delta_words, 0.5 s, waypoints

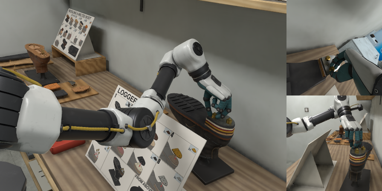R 252 420 743, 1 100 0, 95 -1 -32, 10, tips 12 34 124, 24 59 125, 6 58 125, -10 42 58, -22 41 52. Base. Camera 658, 2 44 90, 100 -4 0

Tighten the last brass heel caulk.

R down 1 ccw 58 open 12t503494500i500506500m500507501r500500505l501498506 B500500500
